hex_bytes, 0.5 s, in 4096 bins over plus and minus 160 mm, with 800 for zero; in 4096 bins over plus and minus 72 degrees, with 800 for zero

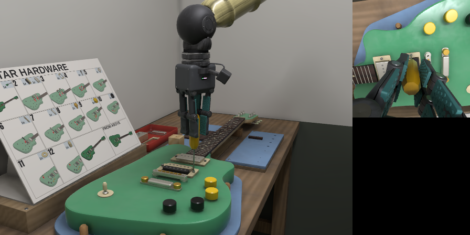R 42 214 770, -1 100 0, -75 0 -66, 20. Base. Camera 379, 0 24 97, 100 0 0

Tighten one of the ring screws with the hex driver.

8018198018097FBE93FFF800800800
